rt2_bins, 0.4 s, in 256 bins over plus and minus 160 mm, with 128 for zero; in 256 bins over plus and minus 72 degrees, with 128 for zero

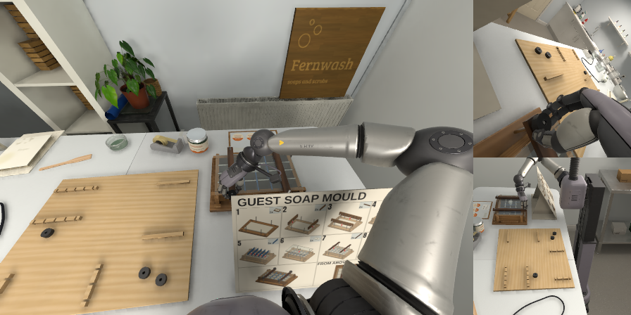R 382 -17 105, 1 1 -100, -30 95 1, 19, tips 15 23 105, 21 56 106, 5 52 105, -8 36 47. Base. Head -6 49. Camera 129 -9 564, 66 -6 -75, -10 -100 0

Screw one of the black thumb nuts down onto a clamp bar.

0 126 128 127 128 128 157 160 128 118 129 128 136 128 128 136 129 128 128 129 128 128 128 128 128
